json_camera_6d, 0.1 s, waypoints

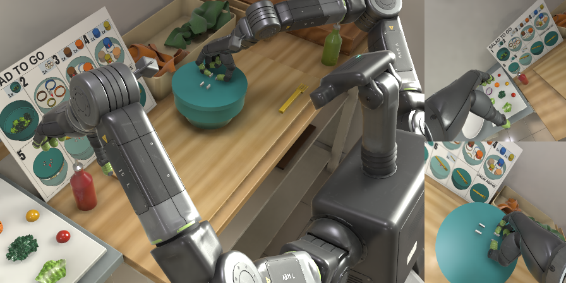R 4 -166 1344, -9 78 62, -86 -37 34, 9, tips 17 30 106, 18 63 108, 6 45 63, -10 43 56, -22 42 51. L -218 19 854, -2 70 72, 80 44 -41, 96, tips 15 12 123, 21 -106 124, 4 -106 125, -13 -107 122, -28 -104 102. Base. Camera 962, 2 -70 -71
{"right": {"position": [0.004, -0.166, 1.344], "rotation": [-0.496, 0.509, -0.703, -0.864, -0.373, 0.339], "gripper": 0.009, "thumb": [0.017, 0.030, 0.106], "index": [0.018, 0.063, 0.108], "middle": [0.006, 0.045, 0.063], "ring": [-0.010, 0.043, 0.056], "little": [-0.022, 0.042, 0.051]}, "left": {"position": [-0.218, 0.019, 0.854], "rotation": [0.600, -0.564, 0.568, 0.800, 0.441, -0.407], "gripper": 0.096, "thumb": [0.015, 0.012, 0.123], "index": [0.021, -0.106, 0.124], "middle": [0.004, -0.106, 0.125], "ring": [-0.013, -0.107, 0.122], "little": [-0.028, -0.104, 0.102]}, "base": [0.000, 0.000, 0.000]}

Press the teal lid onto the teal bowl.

{"right": {"position": [0.004, -0.153, 1.357], "rotation": [-0.499, 0.511, -0.699, -0.863, -0.364, 0.349], "gripper": 0.000, "thumb": [0.020, 0.051, 0.095], "index": [0.023, 0.041, 0.095], "middle": [0.006, 0.045, 0.063], "ring": [-0.010, 0.043, 0.056], "little": [-0.021, 0.041, 0.051]}, "left": {"position": [-0.219, 0.019, 0.854], "rotation": [0.600, -0.563, 0.568, 0.800, 0.440, -0.408], "gripper": 0.096, "thumb": [0.015, 0.012, 0.123], "index": [0.021, -0.106, 0.124], "middle": [0.004, -0.106, 0.125], "ring": [-0.013, -0.107, 0.122], "little": [-0.028, -0.104, 0.102]}, "base": [0.001, 0.001, 0.001]}
